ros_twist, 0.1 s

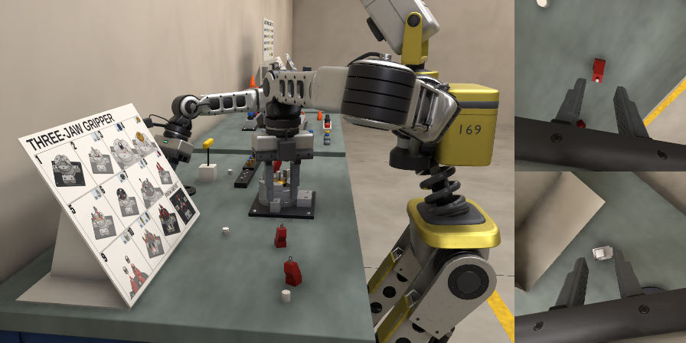R 641 26 914, 28 37 -89, 80 -60 0, 32. L 315 237 970, 0 0 -100, -95 -30 0, 36. Base. Camera 242 1135 1257, 13 -96 -26, -99 -13 0

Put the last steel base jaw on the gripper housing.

right_twist: {linear: {x: 0.018, y: 0.024, z: -0.057}, angular: {x: 0.00, y: 0.00, z: 0.00}}
right_gripper: {position: 0.028}
left_twist: {linear: {x: 0.000, y: 0.000, z: 0.000}, angular: {x: 0.00, y: 0.00, z: 0.00}}
left_gripper: {position: 0.036}
cmd_vel: {linear: {x: 0.000, y: 0.000}, angular: {z: 0.00}}
